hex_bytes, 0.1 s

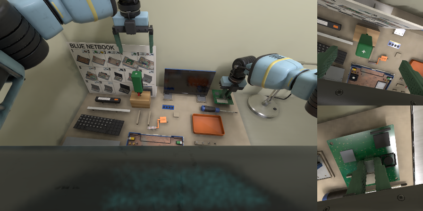R 381 552 469, 1 100 0, 100 -1 -9, 15. L -90 274 473, 0 100 0, 100 0 0, 110. Base. Head 0 54. Camera 1418, 0 81 58, 100 0 0

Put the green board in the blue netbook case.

72B7847B5800800800FFF800800800800800800000800800800800800
